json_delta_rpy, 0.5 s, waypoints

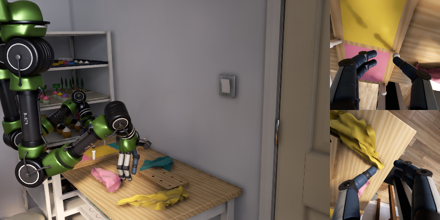R 339 -365 924, 0 0 -100, -84 -54 0, 38, tips 0 -28 145, 12 27 146, -12 27 147. L 441 200 869, 1 0 -100, 17 -99 0, 35, tips 0 26 145, 12 -26 146, -12 -26 146. Base. Camera -204 -1303 1383, 59 78 -21, 80 -60 -3

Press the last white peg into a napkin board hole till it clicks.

{"right": {"position": {"x": -0.5, "y": -0.1, "z": 0.1}, "thumb": {"thumb_x": 0.0, "thumb_y": 0.1, "thumb_z": 0.0}, "index": {"index_x": 0.0, "index_y": -0.1, "index_z": 0.1}, "middle": {"middle_x": 0.0, "middle_y": -0.7, "middle_z": 0.1}}, "left": {"position": {"x": 0.8, "y": 0.1, "z": -3.1}, "rotation": {"roll": 0.2, "pitch": 0.4, "yaw": -0.1}, "thumb": {"thumb_x": 0.0, "thumb_y": 0.1, "thumb_z": 0.0}, "index": {"index_x": 0.0, "index_y": 0.1, "index_z": 0.1}, "middle": {"middle_x": 0.0, "middle_y": 0.7, "middle_z": 0.0}}, "base": {"forward": 0.0, "left": 0.1, "turn_left": 0.0}}
